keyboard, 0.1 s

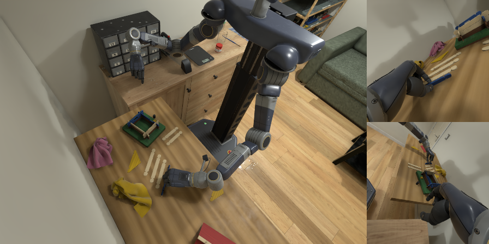R -180 771 835, 4 99 -15, 23 -16 -96, 21, tips 15 22 124, 15 72 126, 6 43 74, -10 40 66, -21 39 60. L -4 883 294, -49 87 10, 86 50 -10, 0, tips 15 -38 125, 16 -57 126, 6 -44 71, -10 -41 63, -22 -40 57. Base. Camera 904, 7 82 57, 100 -8 0

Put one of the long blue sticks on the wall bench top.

R> x1 L> z9 thumb 0 8 -1 index 0 -6 -1 middle 0 0 2 ring 0 0 1 little 0 0 1
